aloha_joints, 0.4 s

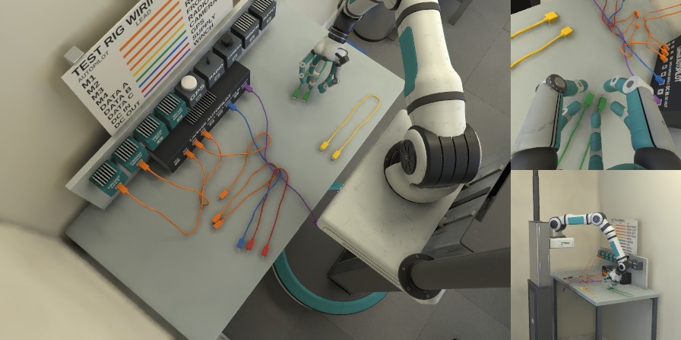R joints 47 76 78 -152 -71 124, 424 -223 923, -10 75 -65, 97 -8 -24, 52, tips 0 -34 147, 32 -10 147, 20 27 147, -20 28 146, -32 -11 147. Torso joints 918. Base. Camera 192 420 2126, 16 -24 -96, -79 -61 2
[0.812, 1.322, 1.363, -2.657, -1.246, 2.166, 0.33, 0.000, -0.034, 0.147, 0.032, -0.010, 0.147, 0.020, 0.027, 0.147, -0.020, 0.028, 0.146, -0.032, -0.011, 0.147, 0.918, 0.000, 0.000, 0.000]

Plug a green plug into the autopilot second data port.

[0.778, 1.378, 1.341, -2.636, -1.211, 2.151, 0.33, 0.000, -0.034, 0.147, 0.032, -0.010, 0.147, 0.020, 0.027, 0.147, -0.020, 0.028, 0.146, -0.032, -0.011, 0.147, 0.918, 0.000, 0.000, 0.000]
